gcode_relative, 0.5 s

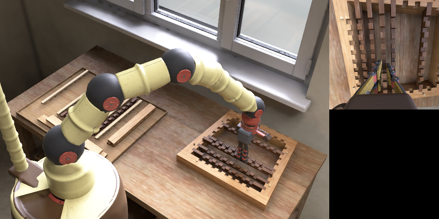R 619 -371 76, 0 0 -100, 100 -2 0, 13. Base. Camera -485 -761 1388, 59 43 -68, 58 -81 0

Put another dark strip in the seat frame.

G91 G1 X-1.2 Y-0.8 Z-3.1 A0.5 B-0.1 C0.0 S9.3
